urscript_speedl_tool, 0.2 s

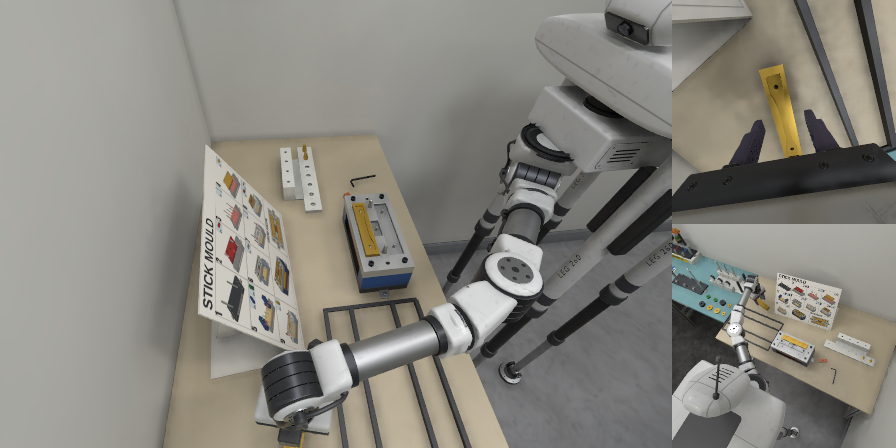R -33 655 124, -1 100 0, 99 1 -12, 56. Base. Camera 1564, 4 74 67, 100 -5 0

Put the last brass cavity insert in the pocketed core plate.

speedl(in_tool([0.001, -0.002, 0.021, 0.00, 0.00, 0.00]), a=5)
rq_move(126)
set_base([0.000, 0.000, 0.00])
